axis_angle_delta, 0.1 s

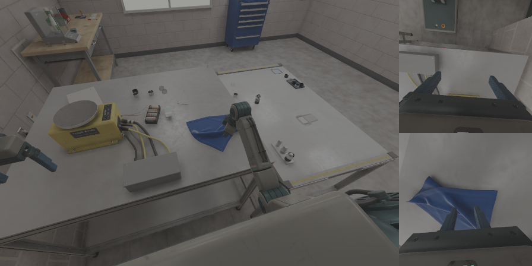R 616 -315 986, 30 3 -95, -73 65 -21, 39. L 451 379 1220, 0 0 -100, 0 100 0, 110. Camera 129 -21 1621, 62 -18 -76, -28 -96 0

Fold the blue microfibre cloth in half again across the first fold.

right position: -1.8 1.1 0.0; rotation: 0.44 -0.12 -0.89 11.8; gripper: 4.2
left position: 0.0 0.0 0.0; rotation: 0.43 -0.90 0.09 0.1
